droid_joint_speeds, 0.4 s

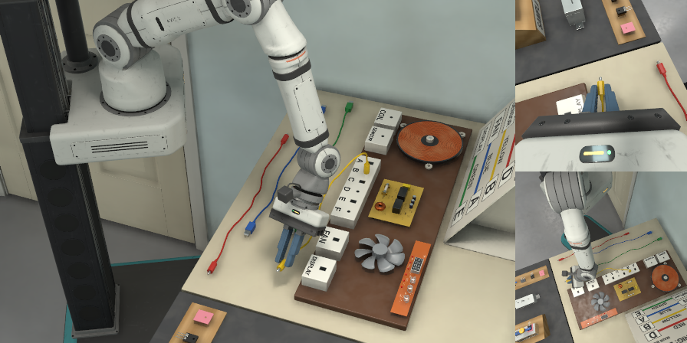R joints 39 54 109 111 -40 -27, 355 -415 71, -38 -47 -80, -77 64 -1, 12. Torso joints 614. Base. Camera 227 -1627 1399, 5 75 -66, 99 -10 -4

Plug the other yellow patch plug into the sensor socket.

[-0.01, -0.02, 0.01, 0.02, -0.01, -0.02, 1.00, 0.000, 0.000, 0.000, 0.000]
